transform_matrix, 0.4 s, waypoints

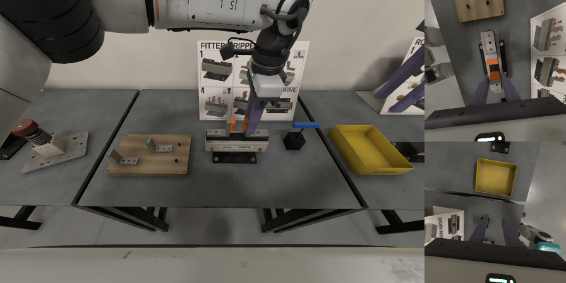R 427 -422 1098, 0 0 -100, -100 1 0, 40. L 450 -114 994, 0 0 -100, 100 -2 0, 35. Base. Head 0 52. Camera 145 0 1301, 62 0 -79, 0 -100 0
right matrix: -0.010 -1.000 0.004 0.427 -1.000 0.010 0.002 -0.422 -0.002 -0.004 -1.000 1.098; gripper: 0.040
left matrix: 0.015 1.000 0.005 0.450 1.000 -0.015 -0.002 -0.114 -0.002 0.005 -1.000 0.994; gripper: 0.035
base: 0.000 0.000 0.000
head: -0.001 0.908

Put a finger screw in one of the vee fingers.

left matrix: 0.016 1.000 0.005 0.450 1.000 -0.016 -0.003 -0.100 -0.003 0.005 -1.000 1.041
head: -0.002 0.906
